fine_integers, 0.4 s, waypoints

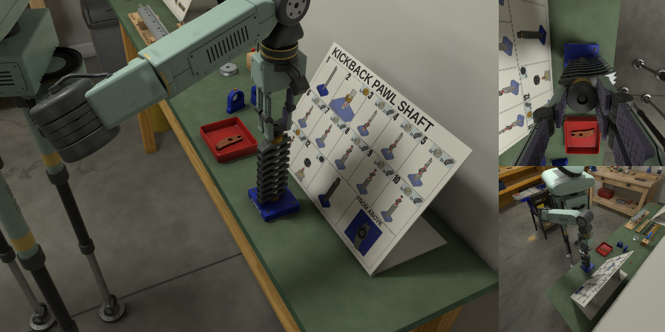R 660 -129 221, 0 0 -100, -94 -35 0, 32. Base. Camera 545 -843 761, 7 74 -67, 100 -9 0
66018,-12882,22133,-25836,17833,-50,3169,0,0,0

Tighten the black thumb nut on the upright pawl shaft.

65893,-12966,22171,-18604,25285,-45,4329,-2,36,0
